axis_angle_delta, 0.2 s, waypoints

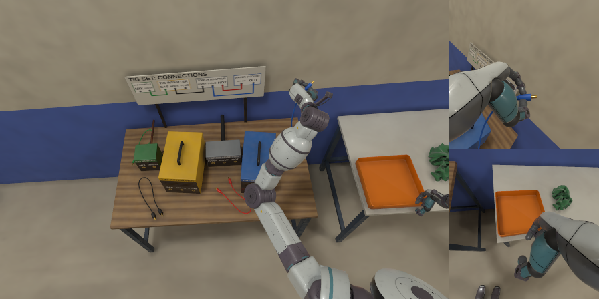R 590 -265 285, -32 34 -88, 89 -22 -41, 30, tips 24 23 134, 24 93 136, 9 54 93. L 824 400 782, 83 -28 -49, -36 -93 -8, 1, tips 24 -41 133, 31 -70 135, 9 -56 78. Base. Camera -148 458 1807, 48 19 -86, 26 -96 -6

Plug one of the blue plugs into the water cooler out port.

right position: 0.0 0.0 0.0; gripper: 3.1; thumb: 0.0 0.0 0.0; index: 0.0 0.1 0.0; middle: 0.0 0.0 0.0
left position: 1.1 0.4 -0.1; rotation: 0.14 -0.08 0.99 1.7; gripper: 0.0; thumb: 0.4 -2.0 -1.1; index: -0.1 1.7 -0.9; middle: 0.0 0.0 0.1
base: 0.0 0.0 0.0
